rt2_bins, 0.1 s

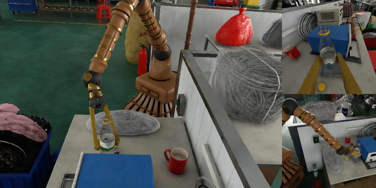R 1005 493 877, 31 74 -60, 92 -39 0, 63. Camera 1471 1098 1587, -64 -58 -51, -69 72 5

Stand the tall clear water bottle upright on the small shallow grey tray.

0 128 128 127 128 128 128 167
